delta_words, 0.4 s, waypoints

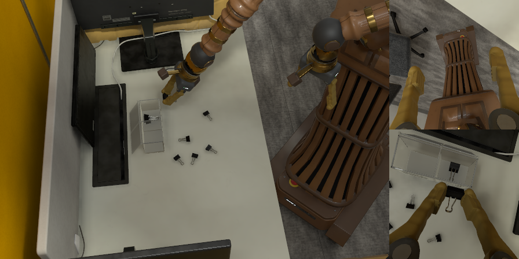R -108 1244 911, -52 85 -6, -12 -1 99, 24. L 277 1010 746, 0 100 0, -77 0 63, 100. Camera 1373, -2 85 53, 100 2 0

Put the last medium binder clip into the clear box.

R left 53 down 4 near 7 tipnear 1 tipleft 7 close 24 L right 0 tipaway 0
